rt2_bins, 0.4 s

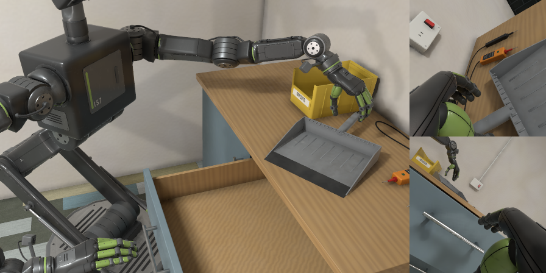R 382 -362 79, 53 52 -67, 47 47 74, 96, tips 15 -12 123, 21 106 124, 4 106 125, -13 107 122, -28 104 102. L 755 286 236, 18 1 -98, -95 25 -17, 62, tips 15 -8 124, 21 -85 125, 4 -85 125, -12 -86 122, -28 -88 109. Camera 824 -786 814, -38 74 -55, 89 45 0

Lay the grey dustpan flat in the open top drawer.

0 128 128 128 128 128 128 0 128 128 128 128 128 128 128 128 128 128 128 128 128 128 128 128 127 123 128 128 128 93 128 127 128 128 129 128 128 128 128 128 130 128 128 130 128
